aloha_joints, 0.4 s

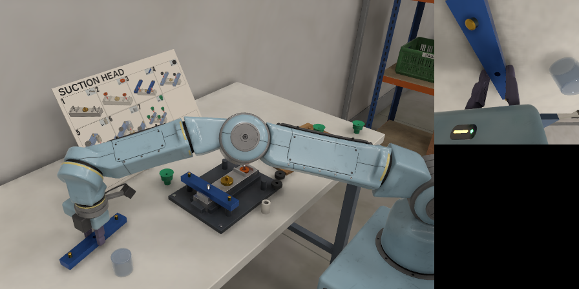R joints -31 74 39 37 -66 92 -74, 597 473 880, 0 0 -100, -98 -18 0, 29. Torso joints 518. Base. Camera -38 772 1535, 57 -63 -53, -74 -67 0
[-0.540, 1.284, 0.688, 0.651, -1.156, 1.608, -1.284, 0.41, 0.518, 0.000, 0.000, 0.000]

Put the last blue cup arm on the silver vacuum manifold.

[-0.417, 1.105, 0.712, 0.929, -1.103, 1.539, -1.146, 0.30, 0.518, 0.000, 0.000, 0.000]
